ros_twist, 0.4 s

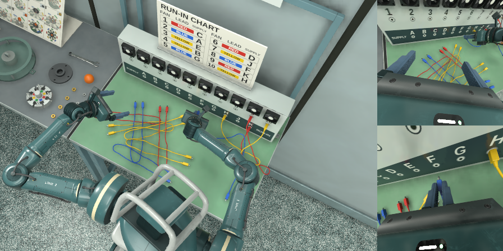R 598 127 66, 68 18 -71, 9 -98 -16, 11. L 415 413 211, 75 -39 -53, -46 -89 0, 110. Base. Camera -140 -139 1593, 40 16 -90, 46 -88 4

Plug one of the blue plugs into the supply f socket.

right_twist: {linear: {x: 0.058, y: 0.014, z: -0.012}, angular: {x: 0.02, y: -0.02, z: -0.18}}
right_gripper: {position: 0.000}
left_twist: {linear: {x: 0.000, y: 0.000, z: 0.000}, angular: {x: 0.00, y: 0.00, z: 0.00}}
left_gripper: {position: 0.110}
cmd_vel: {linear: {x: 0.000, y: 0.000}, angular: {z: 0.000}}
